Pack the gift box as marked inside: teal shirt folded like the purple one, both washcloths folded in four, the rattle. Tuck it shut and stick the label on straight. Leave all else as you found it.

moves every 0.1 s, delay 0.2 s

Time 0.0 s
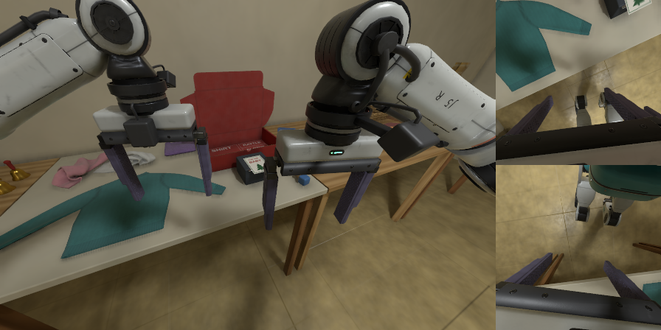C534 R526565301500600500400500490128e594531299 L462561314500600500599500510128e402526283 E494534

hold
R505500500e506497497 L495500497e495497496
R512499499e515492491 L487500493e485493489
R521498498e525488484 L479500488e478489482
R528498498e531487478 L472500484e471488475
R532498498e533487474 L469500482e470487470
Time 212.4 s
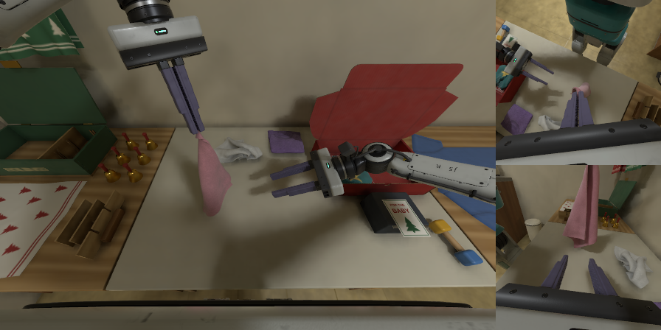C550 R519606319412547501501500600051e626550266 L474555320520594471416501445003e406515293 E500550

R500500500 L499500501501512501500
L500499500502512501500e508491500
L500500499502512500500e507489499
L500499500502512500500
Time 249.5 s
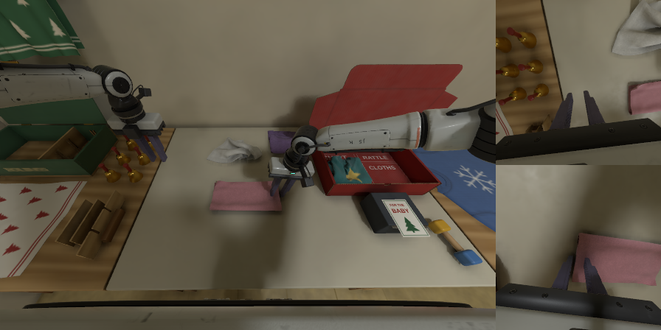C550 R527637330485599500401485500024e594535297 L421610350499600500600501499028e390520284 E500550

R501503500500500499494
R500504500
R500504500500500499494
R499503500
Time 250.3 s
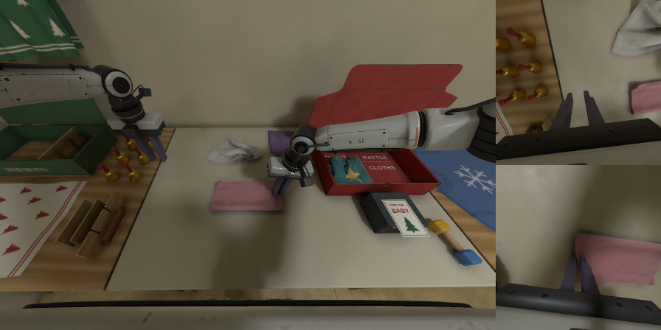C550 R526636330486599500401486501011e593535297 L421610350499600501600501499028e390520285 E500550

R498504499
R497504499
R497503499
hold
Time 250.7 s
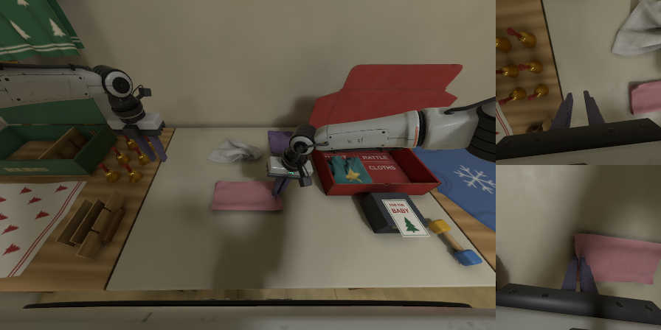C550 R526636330486599501401486501008e593535297 L421610350499600500600501499028e390520285 E500550

R498503499
hold
hold
R500504499499500500490
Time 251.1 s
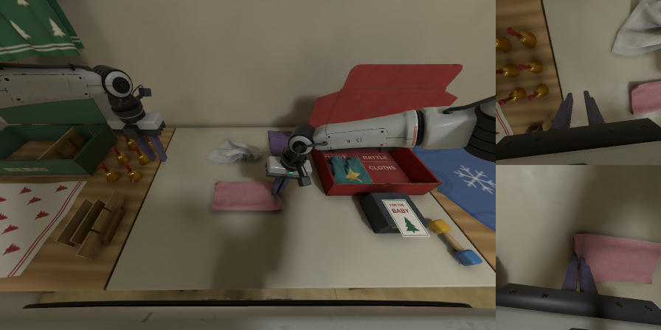C550 R525636331486599501401486501006e593535297 L421610350499600500600501499028e390520285 E500550

hold
hold
hold
hold
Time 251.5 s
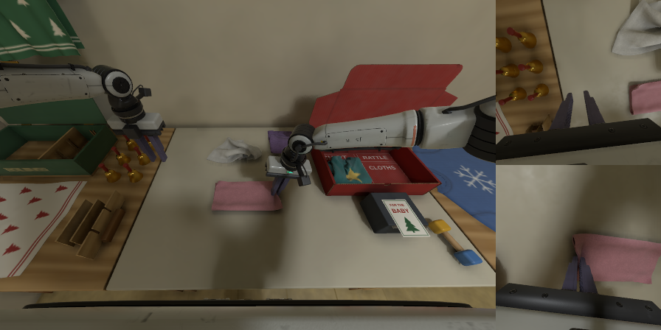C550 R525636331486599500401486501006e593535297 L421610350499600500600501499028e390520284 E500550

hold
hold
R500500499500500499500
R499499498499500497500
R497496499499500495500
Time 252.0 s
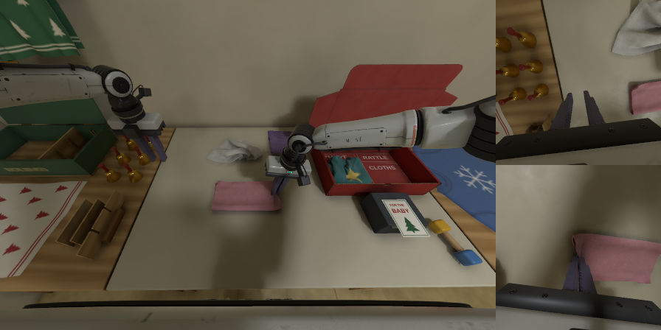C550 R525635330486599501401486501004e592535297 L421610349499600500600501499028e390520284 E500550

R494490500500500495500
R493488501500500495500
R493489500500500495500
R493490500500500495500
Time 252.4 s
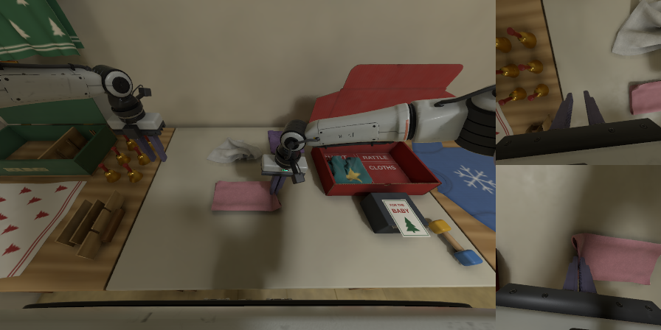C550 R522632330493600500400493501004e587532299 L421610349499600500600501499028e390520284 E500550

R493489500500500496500
R492489500500500496500
R492490500500500495500
R492491500500500495500
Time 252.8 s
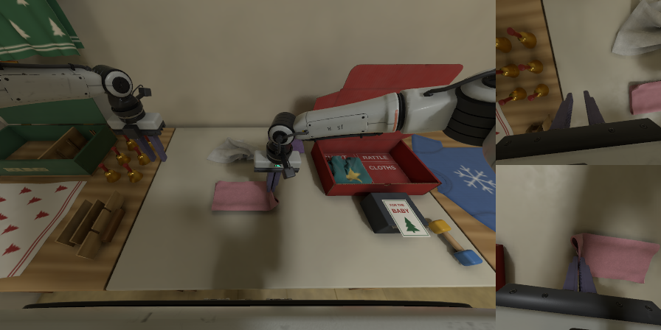C550 R519627330500600500400500501004e581529301 L421610349499600500600501499028e390520284 E500550

R492492500500500496500
R493494500500500497500
R495496500500500498500
hold
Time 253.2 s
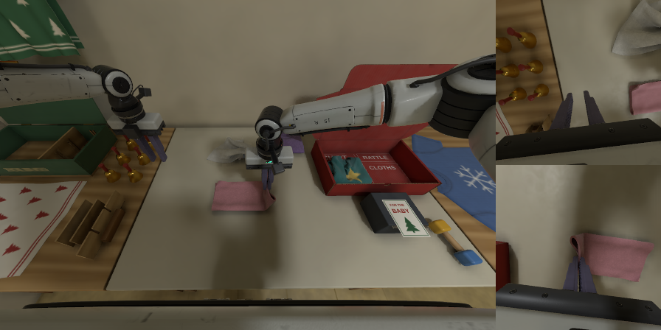C550 R516624330506600500400506501004e575527302 L421610349499600500600501499028e390520284 E500550

hold
hold
R497496501500500498500
R494492501500500495500
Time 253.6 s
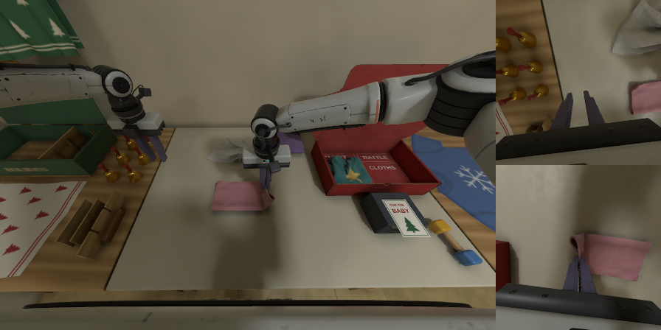C550 R515623330507600500400507501004e574527303 L421610349499600500600501499028e390520284 E500550

R490489501500500493500
R488487500500500492500
R488487500500500491500
R487489500500500491500
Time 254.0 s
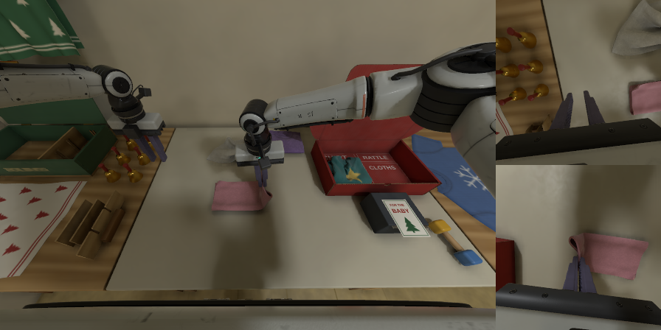C550 R511619330515599500401515501004e565525303 L421610349499600500600501499028e390520284 E500550

R485490500500500492500
R484491500500500493500
R483492500500500494500
R482494500500500494500
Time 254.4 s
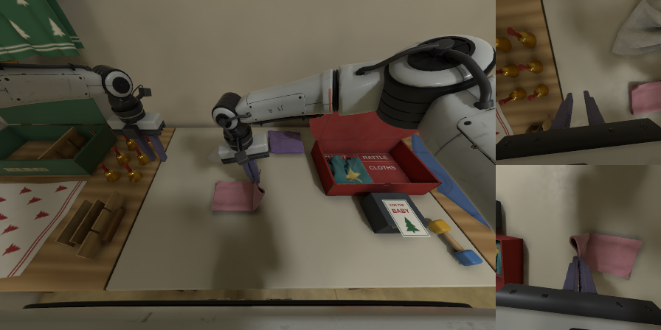C550 R505614330527596499404527501004e552524303 L421610349499600500600501499028e390520284 E500550

R482497500
R481501499
R481505499501499503500
R481509499501499505500
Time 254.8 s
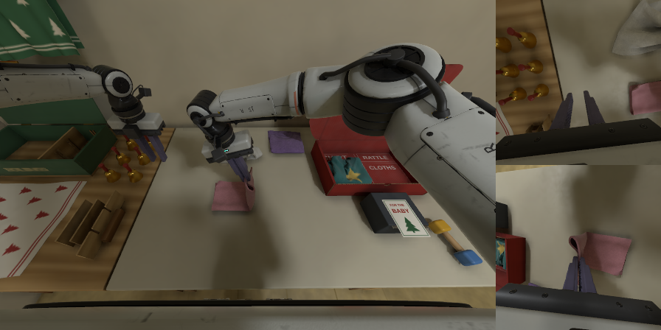C550 R497613330532595499405532501004e540526301 L421610349499600500600501499028e390520284 E500550

R481511499500500506500
R480513500500500506500
R481513500500500507500
R483513500500500507500
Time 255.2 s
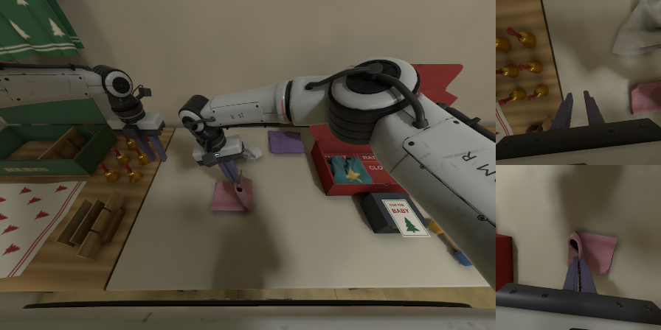C550 R488617330525597500403525500004e537530301 L421610349499600500600501499028e390520284 E500550

R485514500500500507500
R485516500500500507500
R485516500501500508500
R484514500501500508500
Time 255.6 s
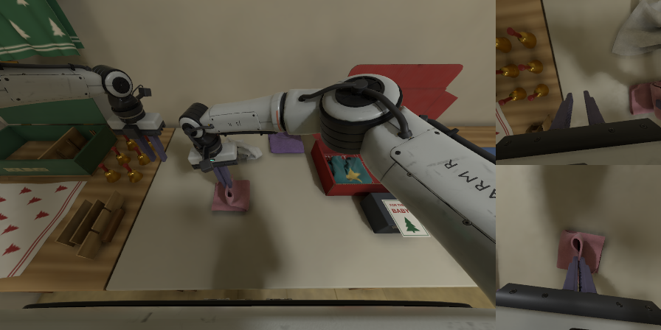C550 R481624330515599499401515500004e537534301 L421610349499600500600501499028e390520284 E500550

R485512500500500507500
R487511500500500506500
R490509500500500504500
R493506500500500503500
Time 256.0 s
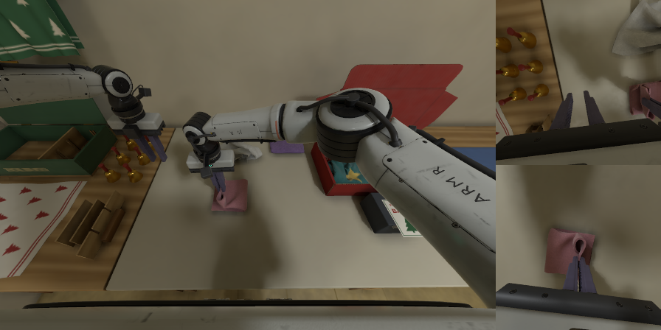C550 R475629330505600500400505500004e537538301 L421610349499600500600501499028e390520284 E500550

R496504500
hold
R500500500500500501500
R500500500
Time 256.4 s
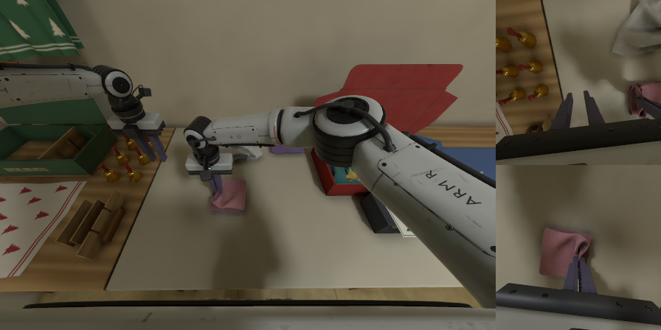C550 R473631330502600500400502500004e536540300 L421610349499600500600501499028e390520284 E500550

hold
R500500500500500500514
R500500500500500500511
hold
hold
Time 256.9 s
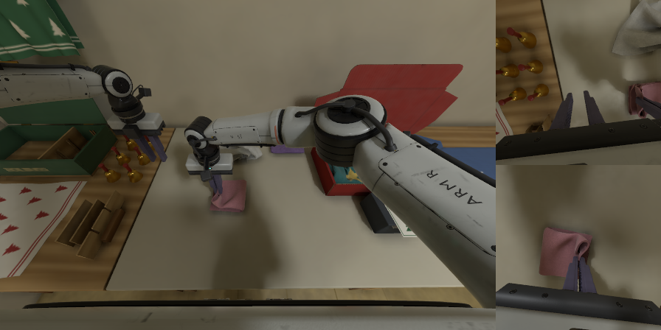C550 R473631330502600500400502500004e537540300 L421610349499600500600501499028e390520284 E500550

hold
hold
hold
hold
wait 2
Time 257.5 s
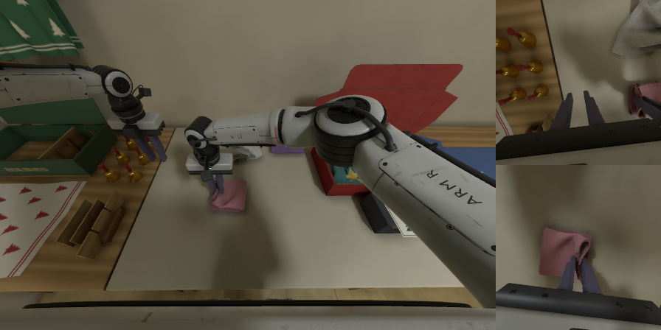C550 R473631330502600500400502500015e537540300 L421610349499600500600501499028e390520284 E500550

R498500500500500502505e502497501
R496500499500500505504
R492499499500500506500
R489498499500500506505
R487499499500500506500
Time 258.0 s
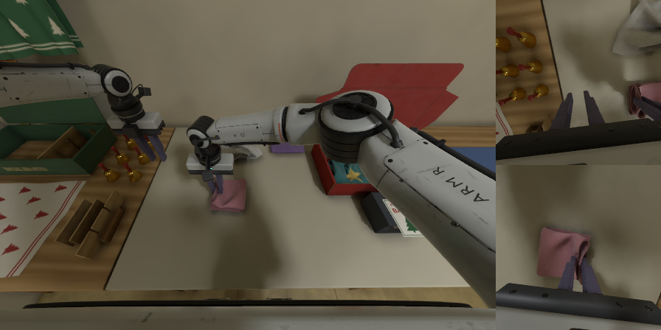C550 R471630330496600500400496501020e539538301 L421609349499600500600501499028e390520284 E500550

R487500500500500506500
R492499500500500504500
R496498500500500503503
R498494501500500503500
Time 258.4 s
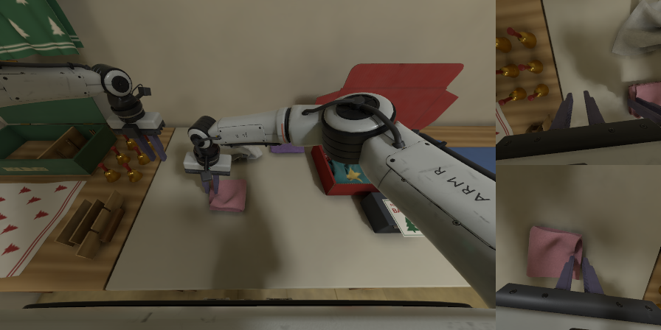C550 R467630329488599500401488500020e540539301 L421609349499600500600501499028e390520284 E500550

R500491501
R500489499500500501500
R500489499500500501500
R500490500
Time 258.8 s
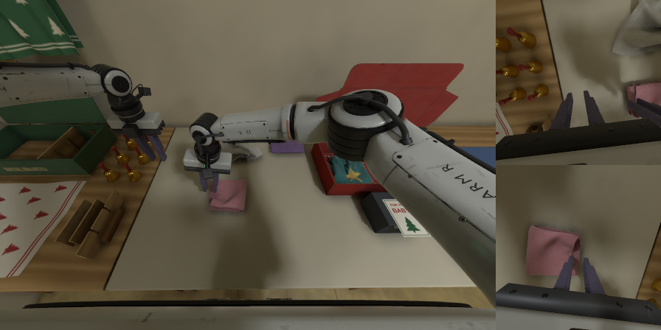C550 R466626329485599500401485500023e542538302 L421609349499600500600501499028e390520284 E500550

R500493501500500501505
R500496501
hold
hold
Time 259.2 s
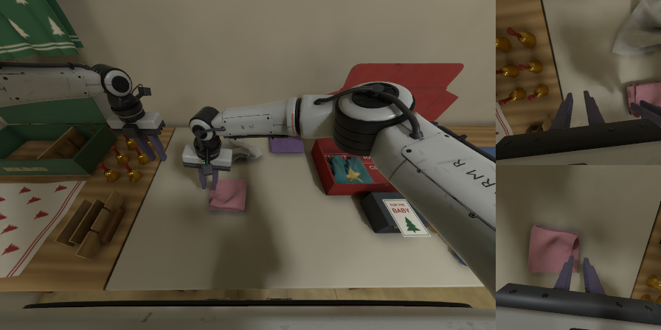C550 R466623330484599500401484500023e544536302 L421609349499600500600501499028e390520284 E500550

R500500500500500500505
hold
hold
R506497500500501502500
R513494499500501504504
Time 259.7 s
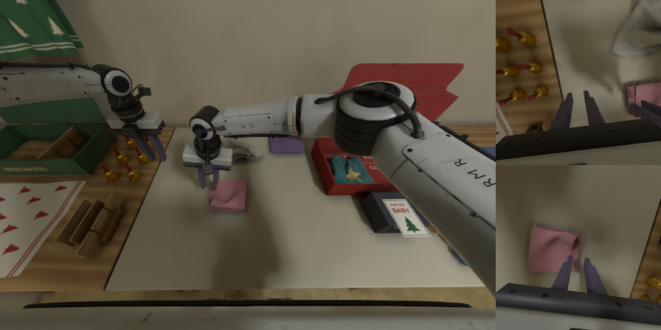C550 R466623330484599500401484500028e544536302 L421609349499600500600501499028e390520284 E500550

R520492500500500506500
R523492500500499507508
R525494500500500507500
R525495499499500508503
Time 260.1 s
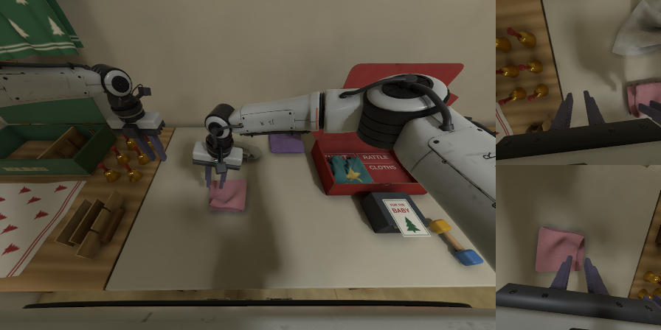C550 R474620329476597501403476501036e558533304 L421609349499600500600501499028e390520284 E500550

R525496499499500508500
R525497498500500507500
R524500498500500507500e537501492
R524502499499500508503
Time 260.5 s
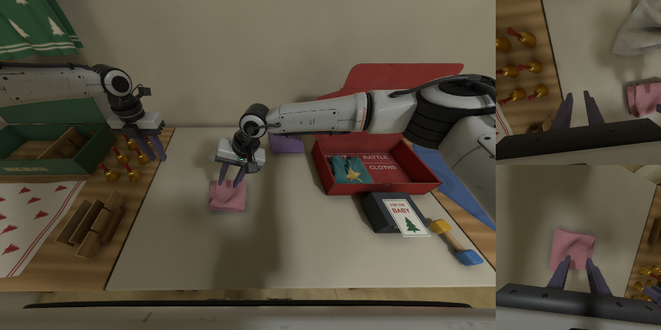C550 R485618329465594501406465501039e576534303 L421609349499600500600501499028e390520284 E500550

R525504499499500508500
R525505498500500507500
R523505498500500507500
R520505499500500506503
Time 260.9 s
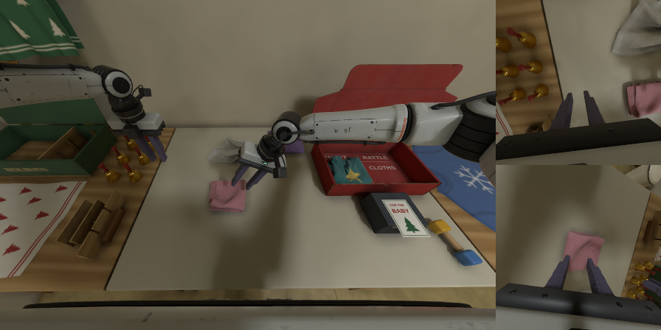C550 R496620328454589501411454501042e592538297 L421610349499600500600501499028e390520284 E500550

R516506500500500504500
R511505500500500503500
R506503500
R502501500
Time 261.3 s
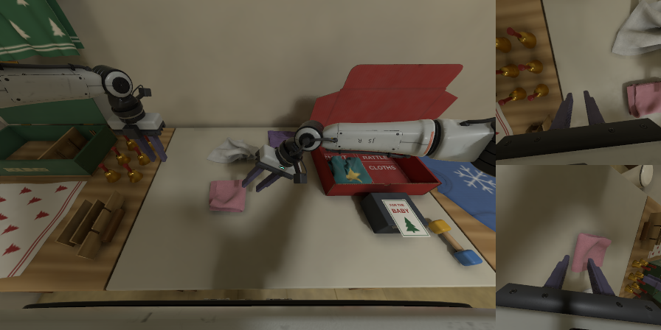C550 R503622328447585501415447501045e601542293 L421610349499600500600501499028e390520284 E500550

hold
hold
R497502500500500499503
R494503501500500498497
R491505501499499497500
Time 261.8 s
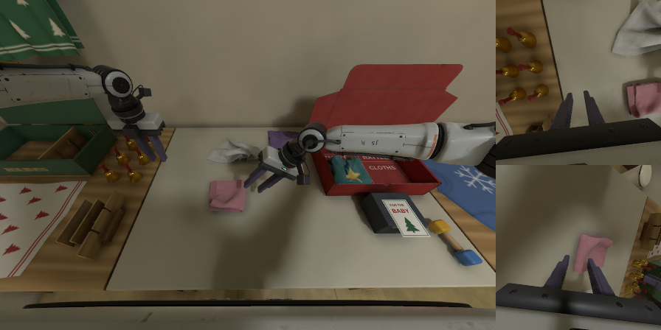C550 R503623328448585501415448501045e601542293 L421610349499600500600501499028e390520284 E500550

R489507501499499496493
R489508501500500496500
R491508500500500496500
R493509500500500496500
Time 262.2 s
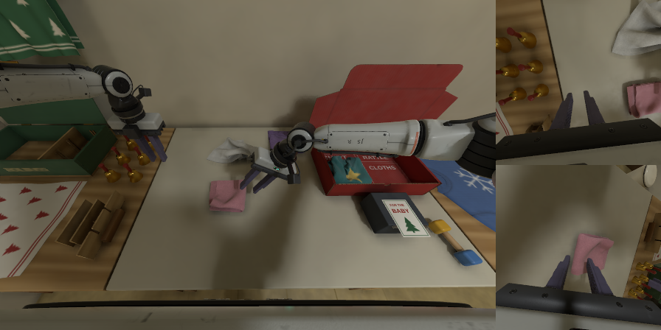C550 R499626329452588500412452501041e594542296 L421610349499600500600501499028e390520284 E500550

R494510500
R495511500500500499500
R496511500500500499503
R497509500
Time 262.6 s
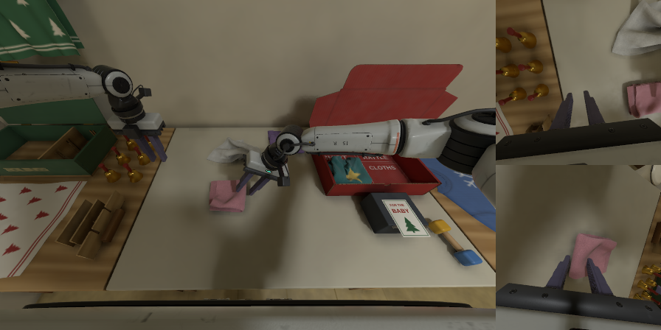C550 R496630329456590500410456501041e589543298 L421610349499600500600501499028e390520284 E500550

R499506500
R500503500
R500501500500500501496
hold
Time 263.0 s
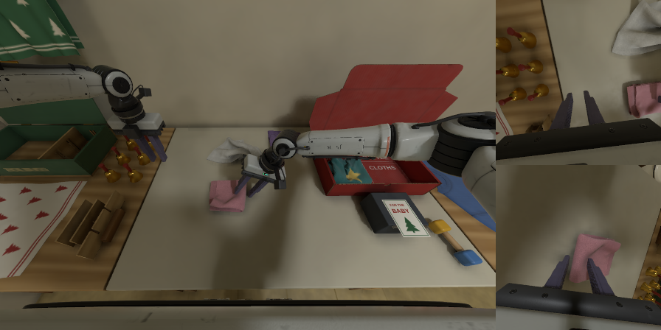C550 R495633329456590499410456501044e588545299 L421610349499600500600501499028e390520284 E500550

hold
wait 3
R500501500
R499501499501500499500
R497502499501500499503
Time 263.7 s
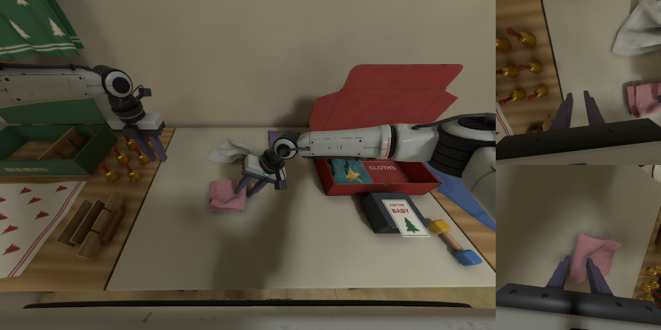C550 R495633329455590499410455501041e588545298 L421610349499600500600501499028e390520284 E500550

R496502500501500500494
R496502501
R496501500500500500488e495498502
R496501499e495498502
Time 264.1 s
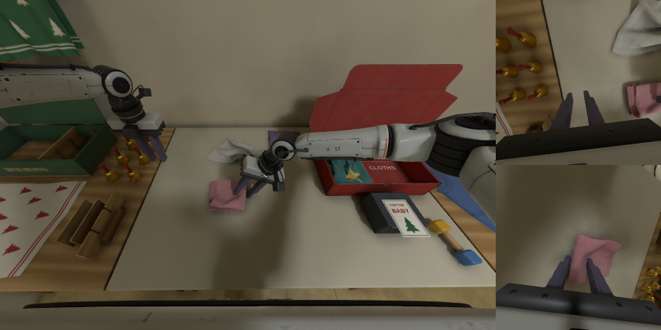C550 R494634328456590501410456500041e587545299 L421610349499600500600501499028e390520284 E500550

R496502500500500500484e495499502
R497503500e497501501
R498502500500500500490
R498502500500500500490
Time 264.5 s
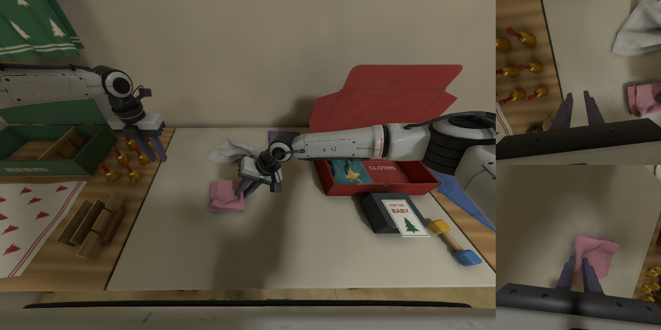C550 R492635328456590500410456500020e585545300 L421610349499600500600501499028e390520284 E500550

R499502500500500500494
R499502500500500500494
R500502500500500500495
R500502500500500500495
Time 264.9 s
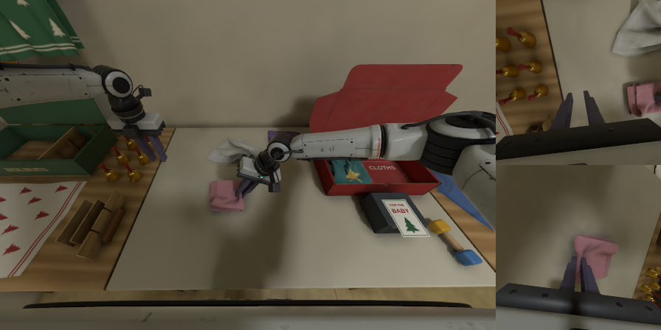C550 R492635328456590501410456500010e584545300 L421610349499600500600501499028e390520284 E500550

R500502500500500500495
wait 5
R499494500
R497485500
R496476501
R495469500
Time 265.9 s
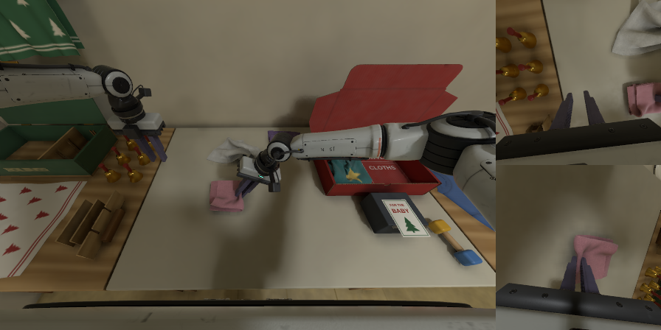C550 R491633328456590501410456501010e585543300 L421610349499600500600501499028e390520284 E500550

R497465500500501499500
R499465499500503498500
R499465500500504498500
R499466500499504499500
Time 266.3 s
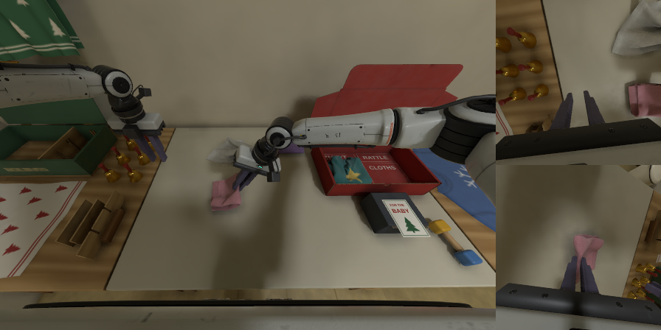C550 R490619328457590501410457502010e585535300 L421610349499600500600501499028e390520284 E500550

R500469500499505499500e501478498
R501471500500506499500
R506473501500508499500
R514473502500510500500
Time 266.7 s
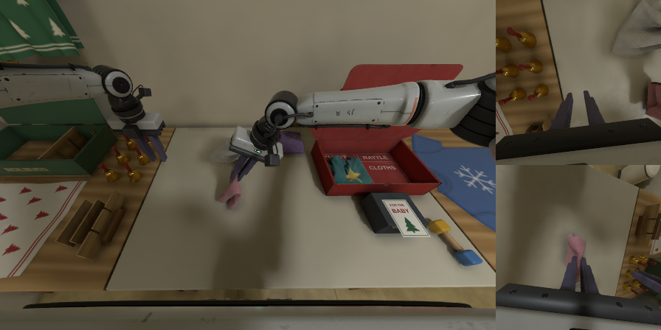C550 R490604328459591504409459508010e586525299 L421610349499600500600501499028e390520284 E500550

R522475504500511500500
R529477505499512500500
R533479505499512500500
R535482505500511500500
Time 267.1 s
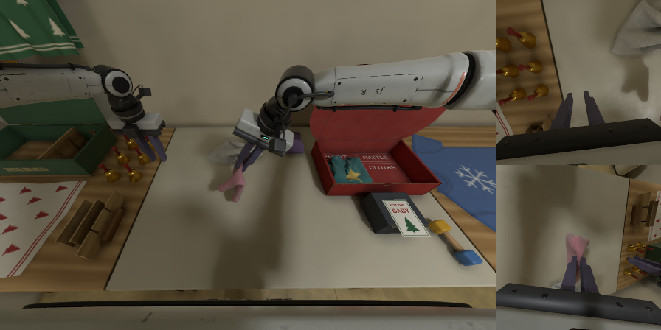C550 R497593330461591511411459522009e594519295 L421610349499600500600501499028e390520284 E500550

R535487504500511500500e525492482
R532491504500511500500e522494483
R531494505500511500500e521497483
R532495506500510500500e521499482
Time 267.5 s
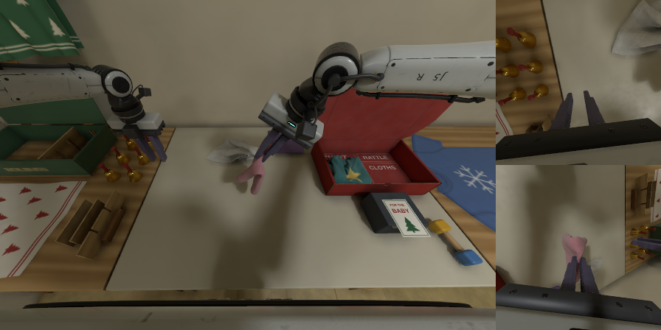C550 R512586332463591518417459537009e606516287 L421610349499600500600501499028e390520284 E500550

R532495506500509501500e520501482
R532496506501509501500
R532496506501510500500
R533496506500510500500
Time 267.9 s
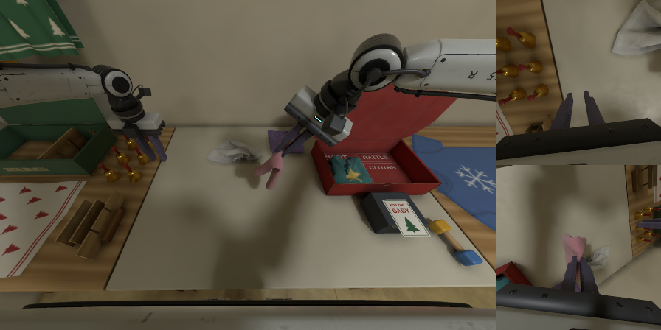C550 R526583334465591523424457549009e615516278 L421610349499600500600501499028e390520284 E500550

R534497507500510501500
R535498507501510501500
R536498507501510500500
R536498507501510500500e513504481
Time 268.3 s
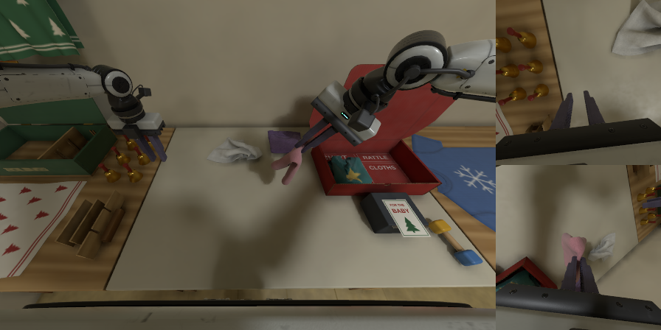C550 R541582337467590529432456559009e623519270 L421610349499600500600501499028e390520284 E500550

R536497508501510501500e512504481
R535497508501509501500e511503481
R535498507500509500500e510506483
R535498507501510500500e509508484
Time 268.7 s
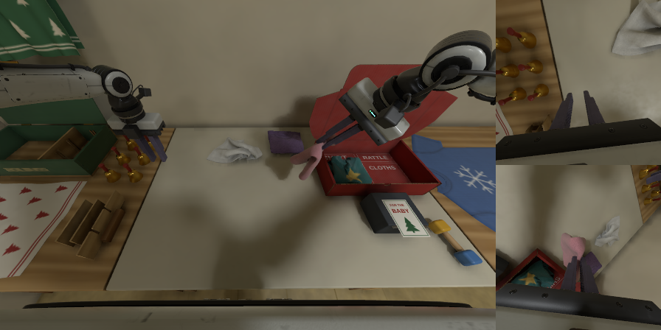C550 R557581340471589535442454568009e629521261 L421610349499600500600501499028e390520284 E500550

R535500507501510501500e508506484
R534499507501510501500
R534499507501510500500
R534500507501509500500
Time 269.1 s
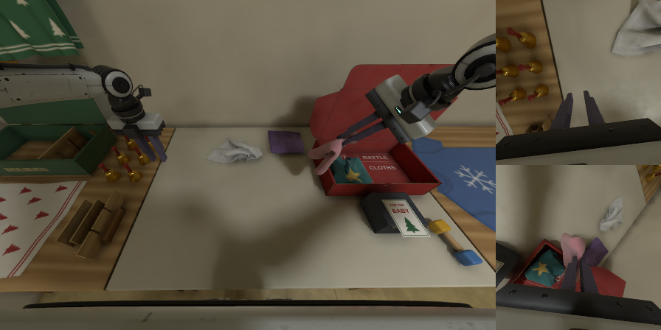C550 R572581343475588540453453575009e632524254 L421610349499600500600501499028e390520284 E500550

R534500508501508500500
R534500508501508500500
R535500509501509500500
R535500510502509500500
